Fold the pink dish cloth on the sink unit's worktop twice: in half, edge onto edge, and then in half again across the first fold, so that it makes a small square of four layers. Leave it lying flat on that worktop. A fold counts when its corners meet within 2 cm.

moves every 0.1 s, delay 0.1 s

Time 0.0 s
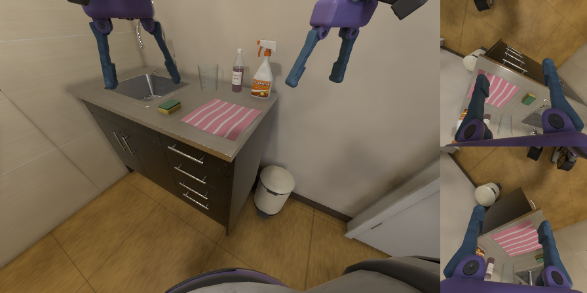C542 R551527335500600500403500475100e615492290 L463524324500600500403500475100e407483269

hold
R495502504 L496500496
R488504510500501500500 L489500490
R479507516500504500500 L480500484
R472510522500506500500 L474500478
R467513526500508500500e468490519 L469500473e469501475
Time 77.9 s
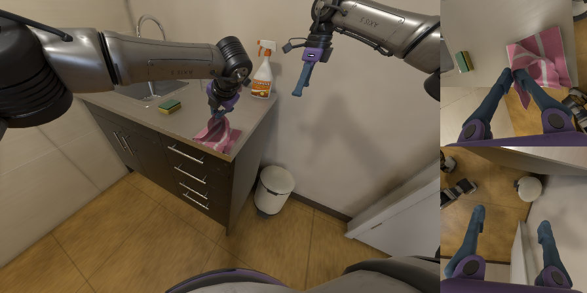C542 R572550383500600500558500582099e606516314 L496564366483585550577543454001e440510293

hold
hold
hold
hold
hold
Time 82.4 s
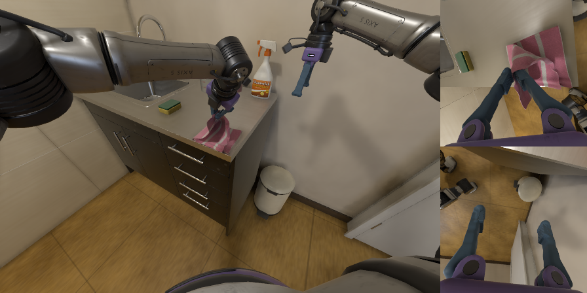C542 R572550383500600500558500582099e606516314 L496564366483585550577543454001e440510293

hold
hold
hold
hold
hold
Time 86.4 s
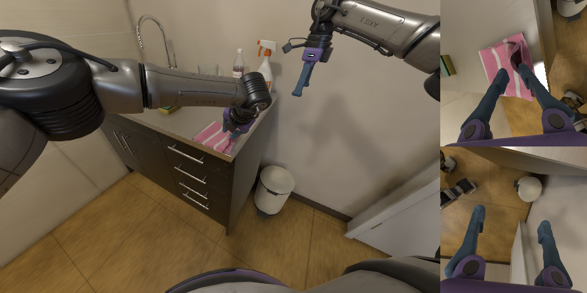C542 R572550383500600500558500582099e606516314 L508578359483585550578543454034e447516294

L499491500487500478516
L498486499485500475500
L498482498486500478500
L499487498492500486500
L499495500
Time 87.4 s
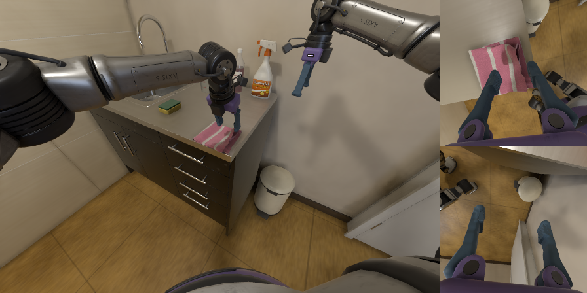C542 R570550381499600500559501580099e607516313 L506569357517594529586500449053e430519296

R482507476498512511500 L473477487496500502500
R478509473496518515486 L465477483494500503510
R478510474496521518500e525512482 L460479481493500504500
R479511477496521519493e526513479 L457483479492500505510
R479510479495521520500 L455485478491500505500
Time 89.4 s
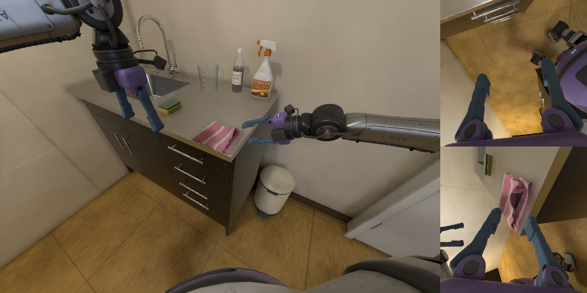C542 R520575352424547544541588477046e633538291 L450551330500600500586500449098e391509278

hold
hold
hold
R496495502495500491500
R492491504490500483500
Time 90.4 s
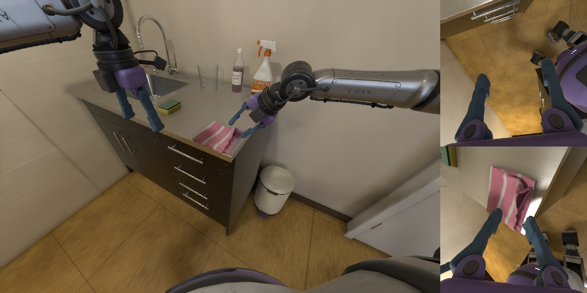C542 R513571355455586526574552457043e612523311 L450551330500600500586500449098e391509278

R490501503487500477500
R490504503487501477500
R490508503488500478500
R491513503491500483500
R492517503494500489500
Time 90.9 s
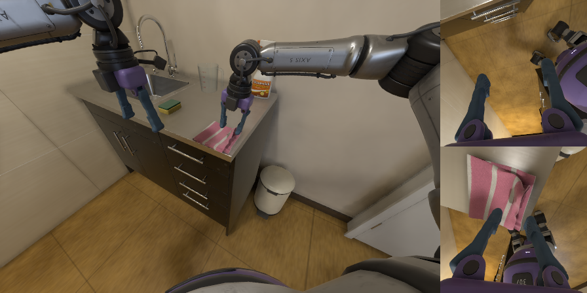C542 R507574356493600504586508450043e585514323 L450551330500600500586500449098e391509278

R496519502497500495500
R499519501
R501517500
R500514500
R500510500
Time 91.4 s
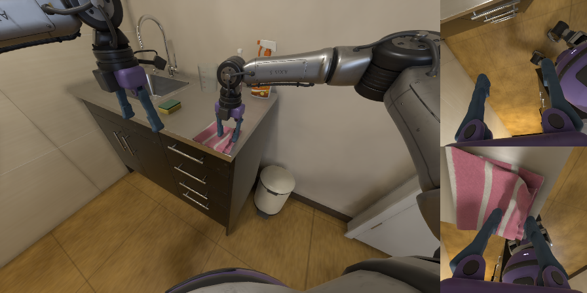C542 R506584357498600501586503450043e581518326 L450551330500600500586500449098e391509278

R500507500
hold
R500501500
hold
hold
R498500501500500499491
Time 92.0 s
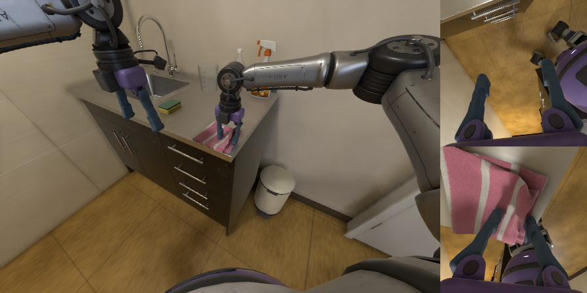C542 R506586357498600501586503450043e581519326 L450551330500600500586500449098e391509278

R497500502500500499490
R496500502500500500490
R496501502500500501490
R496501503500500500490
R496501503500500500490
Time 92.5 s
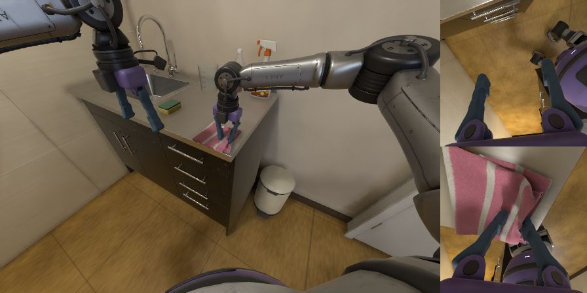C542 R504586358498600501587502450022e578519326 L450551330500600500586500449098e391509278

R495501502500500500490
R496501502500500500493
R496501502500500500494
R496501502500500500495
hold
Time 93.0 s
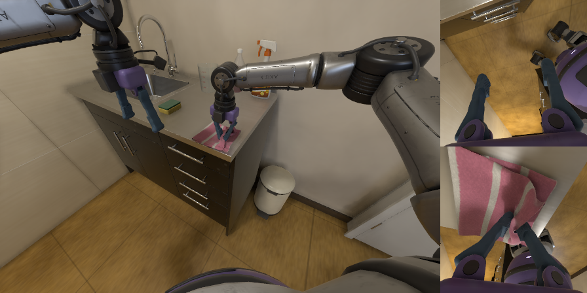C542 R502586359498600501587502450003e576519327 L450551330500600500586500449098e391509278

R499499501
R500496501
R499491501501500501500
R498486501504500506500
R497484501505500509500
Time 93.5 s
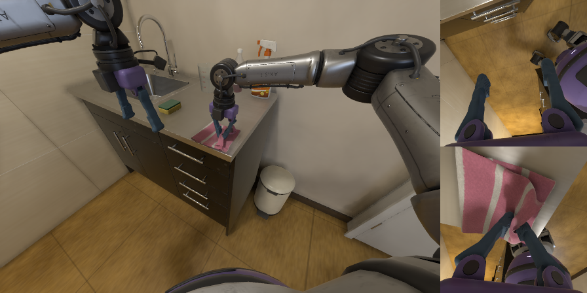C542 R501583360494600504586507450002e578518326 L450551330500600500586500449098e391509278

R498489501504500507500
hold
hold
hold
hold
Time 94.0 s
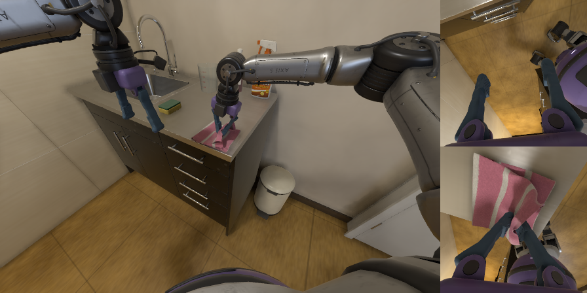C542 R501580360488599507586514450002e581518325 L450551330500600500586500449098e391509278

hold
hold
hold
hold
hold
hold
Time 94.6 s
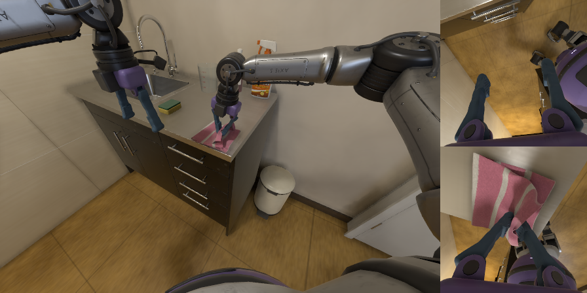C542 R501580360488599507586514451002e581518325 L450551330500600500586500449098e391509278

hold
hold
hold
hold
hold
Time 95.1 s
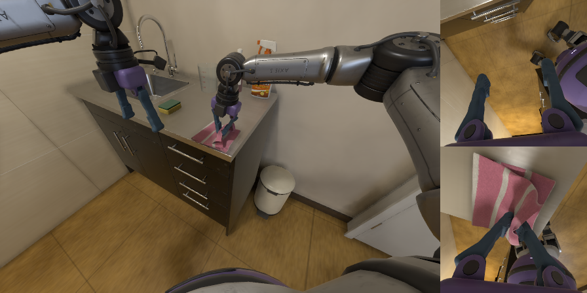C542 R501580360488599507586514451002e581518325 L450551330500600500586500449098e391509278

hold
hold
hold
hold
hold
hold
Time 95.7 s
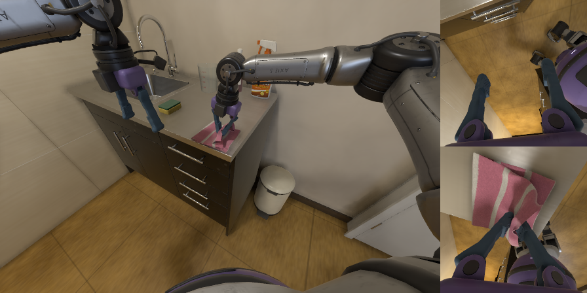C542 R501580360488599507586514451002e581518325 L450551330500600500586500449098e391509278

hold
hold
hold
hold
hold
hold
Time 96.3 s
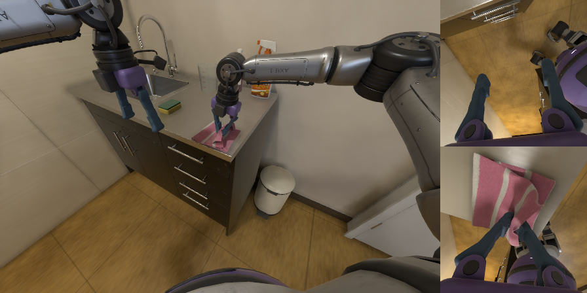C542 R501580360488599507586514451002e581518325 L450551330500600500586500449098e391509278

hold
hold
hold
hold
hold
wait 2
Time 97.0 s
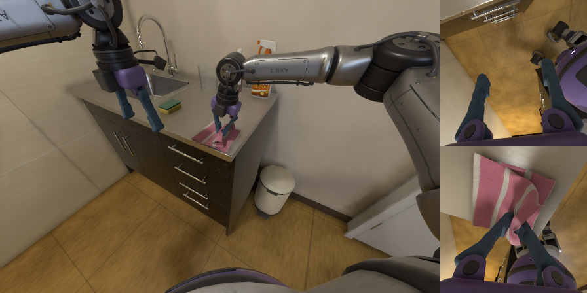C542 R501580360488599507586514451002e581518325 L450551330500600500586500449098e391509278

hold
hold
hold
hold
hold
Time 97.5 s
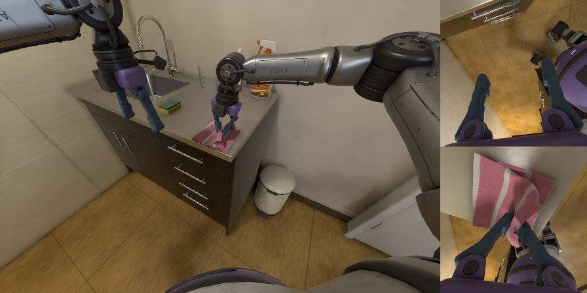C542 R501580360488599507586514451002e581518325 L450551330500600500586500449098e391509278

hold
hold
hold
hold
hold
hold
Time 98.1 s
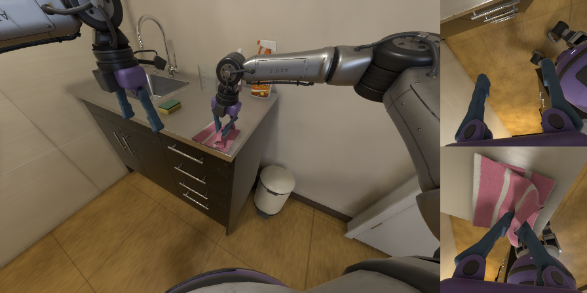C542 R501580360488599507586514451002e581518325 L450551330500600500586500449098e391509278

hold
hold
hold
hold
hold
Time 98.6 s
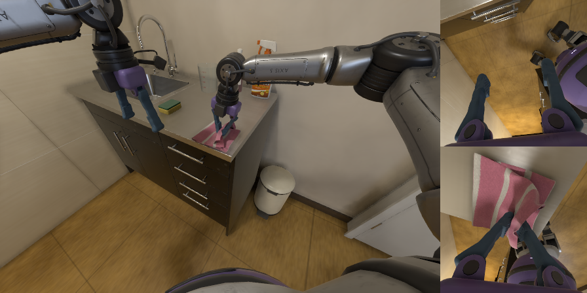C542 R501580360488599507586514451002e581518325 L450551330500600500586500449098e391509278

hold
hold
hold
hold
hold
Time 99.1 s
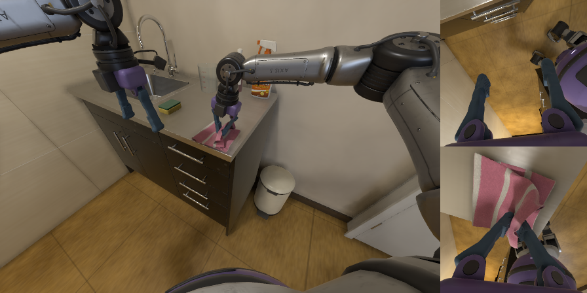C542 R501580360488599507586514451002e581518325 L450551330500600500586500449098e391509278

hold
hold
hold
hold
hold
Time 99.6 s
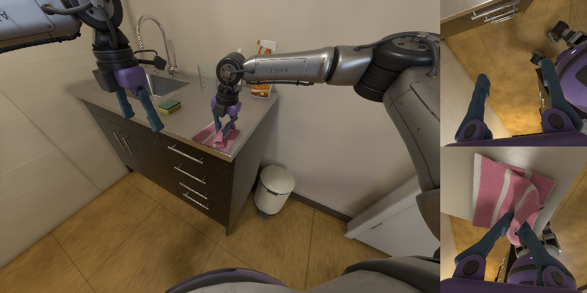C542 R501580360488599507586514451002e581518325 L450551330500600500586500449098e391509278

hold
hold
hold
hold
hold
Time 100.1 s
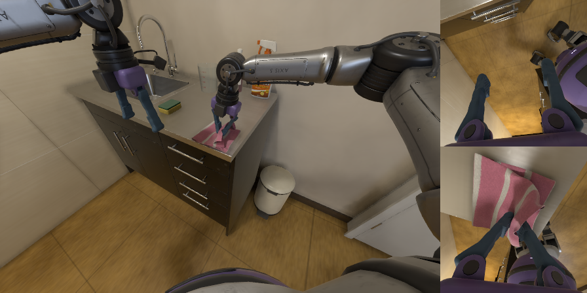C542 R501580360488599507586514451002e581518325 L450551330500600500586500449098e391509278

hold
hold
hold
hold
hold
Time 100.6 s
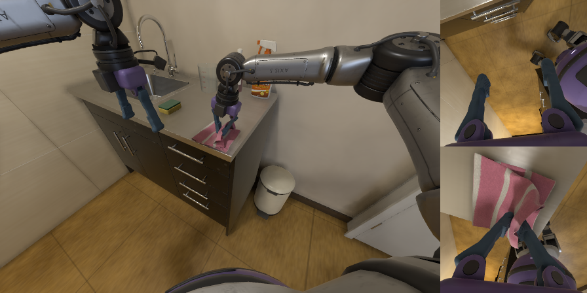C542 R501580360488599507586514451002e581518325 L450551330500600500586500449098e391509278

hold
hold
hold
hold
hold
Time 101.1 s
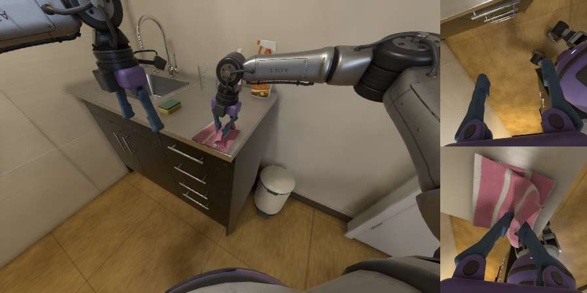C542 R501580360488599507586514451002e581518325 L450551330500600500586500449098e391509278

hold
hold
hold
hold
hold
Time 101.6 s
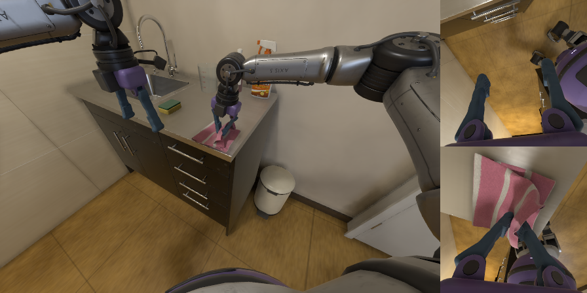C542 R501580360488599507586514451002e581518325 L450551330500600500586500449098e391509278

hold
hold
hold
hold
hold
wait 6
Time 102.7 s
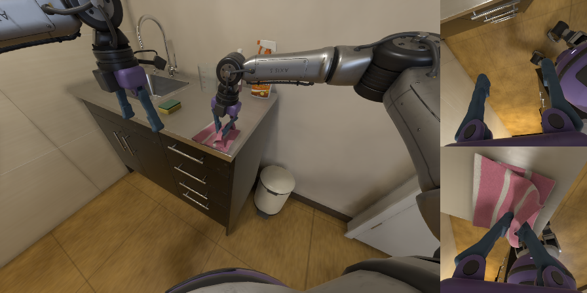C542 R501580360488599507586514451002e581518325 L450551330500600500586500449098e391509278

hold
hold
hold
hold
hold
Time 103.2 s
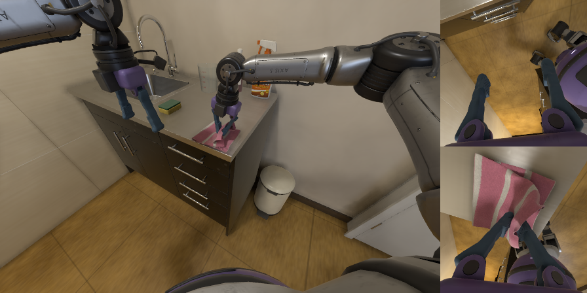C542 R501580360488599507586514451002e581518325 L450551330500600500586500449098e391509278

hold
hold
hold
hold
hold
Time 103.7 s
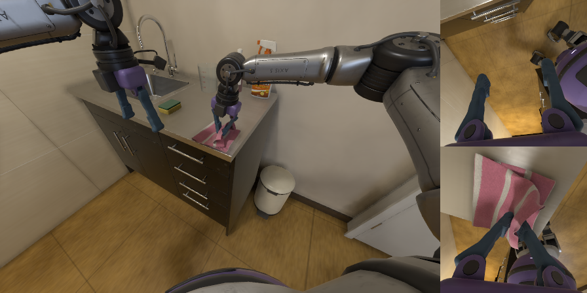C542 R501580360488599507586514451002e581518325 L450551330500600500586500449098e391509278

hold
hold
hold
R498494502503500505500
R495488503506500510500
R493484505507500514500e520497493
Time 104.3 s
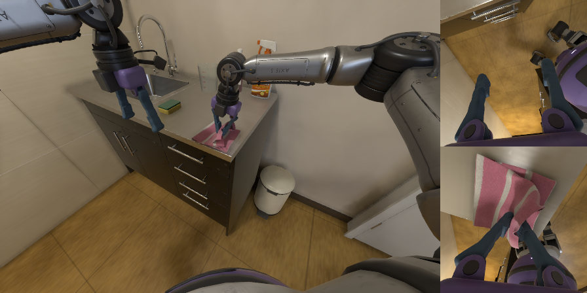C542 R500578360483598511585520451002e584517324 L450551330500600500586500449098e391509278

R490482506508500515500e520498493
R490482506508500514500
R492483506507500513500
R495487504506500510500
R499491501504500507500
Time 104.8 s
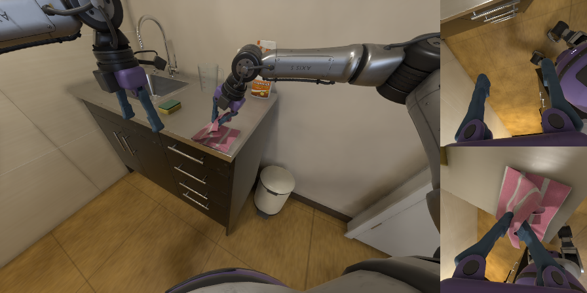C542 R495569363459588524576547456002e593518321 L450551330500600500586500449098e391509278

R504497499503500506500
R508503497503500506500
R510510494504500506500 L500500500
R511514493503500506500
R511517494502500505500
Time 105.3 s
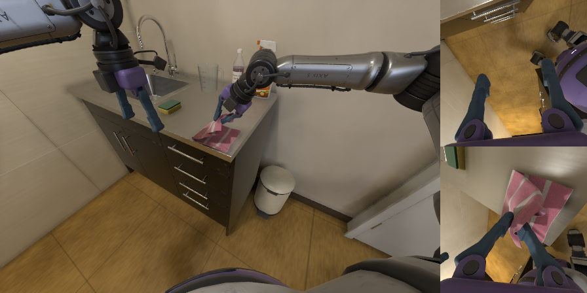C542 R499570362450581530570558459002e603522318 L450551330500600500586500449098e391509278

R509519495502500504500
R507519496502500503500
R505518497502500503500
R502515498
R501510500
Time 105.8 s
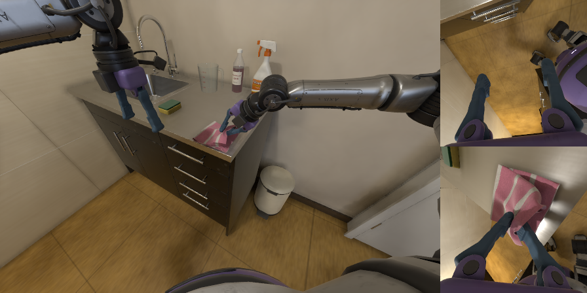C542 R503580359444576532566564462002e609528315 L450551330500600500586500449098e391509278

R500505500
hold
hold
hold
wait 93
R498497501500500500513
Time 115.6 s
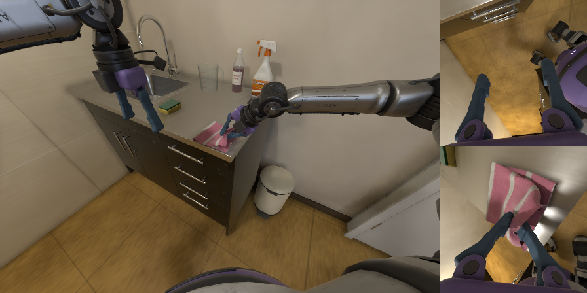C542 R503582359444576532566564462002e609529315 L450551330500600500586500449098e391509278

R497494502500500499529
R500494500499500498500e496492501
R505495498498500496529
R510497495496500493500
R513498492493500489500
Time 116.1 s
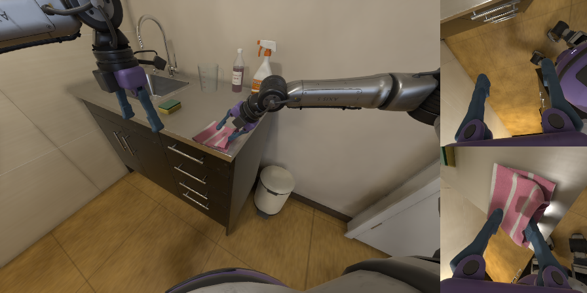C542 R504579359449581530570559460040e607525316 L450551330500600500586500449098e391509278

R513496492491500485500
R511494493489500482492
R506489497488500479500
R501485501488500478480
R494483506488500478500
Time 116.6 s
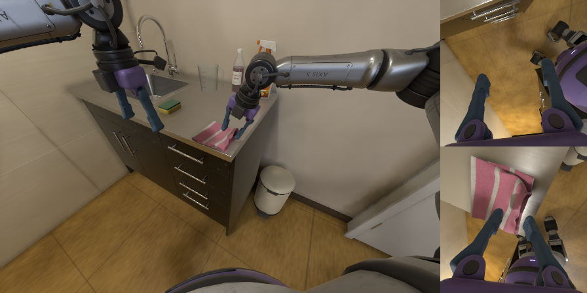C542 R509575356481597511584522451023e594516320 L450551330500600500586500449098e391509278

R490484512488500480484
R485490516493500487500
R483497516
R489500510
R496500504
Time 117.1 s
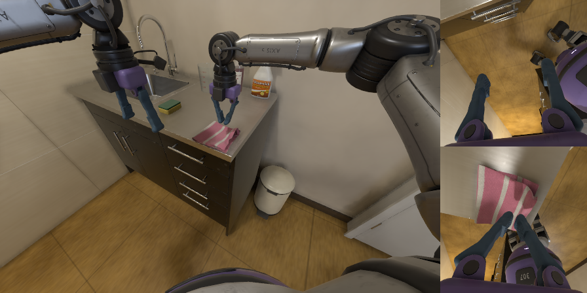C542 R502570363500600500587500450005e573513325 L450551330500600500586500449098e391509278

hold
R500500500500500500500
hold
R501501500500498500500
R503504497500487500500
R505507495500475499500
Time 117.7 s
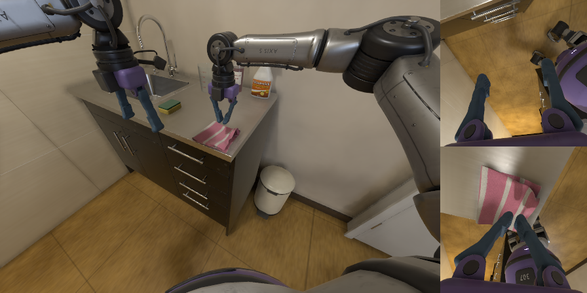C542 R503571363500600500590500457005e573513326 L450551330500600500586500449098e391509278

R505508495500469499500
R503508496500468499500e504503500
R503508497500468499500
R502507497500468499500
R502508497500468498500
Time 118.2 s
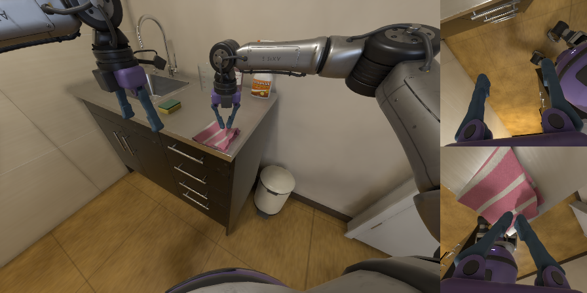C542 R504575361502600501599498517005e576516326 L450550330500600500586500449098e391509278

R502509498500468498500
R501512499500472499500
R501514499500478500500
R501518499500487500500
R500521499
